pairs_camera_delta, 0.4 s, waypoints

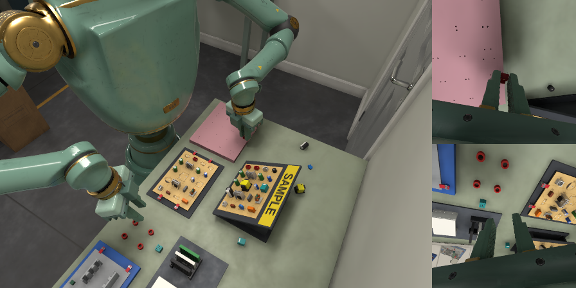R -188 163 712, 33 59 74, 1 -78 62, 26. L 95 -31 944, 11 62 77, 68 51 -52, 12. Base. Camera 1585, 1 -62 -79

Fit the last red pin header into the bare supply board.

R: position x=+0 y=+0 z=+0 | L: position x=-89 y=+15 z=-12 rotation rx=-18.2 ry=-18.1 rz=+6.2 grip=-4 | base forward=+0 left=+0 turn_left=+0.0
